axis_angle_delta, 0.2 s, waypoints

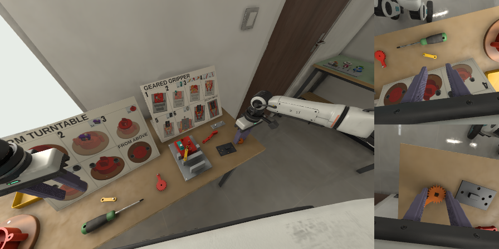R 473 -356 15, 0 0 -100, -31 95 0, 44. L 300 300 168, 0 0 -100, -23 97 0, 45. Base. Head -10 49. Camera 147 -14 568, 65 -12 -75, -17 -98 0

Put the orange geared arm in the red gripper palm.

right position: 0.1 0.1 3.2; rotation: 0.05 -0.27 0.96 0.5; gripper: 3.4
left position: 0.0 0.0 0.0; rotation: -0.68 -0.72 -0.14 0.1
base: 0.0 0.0 0.0
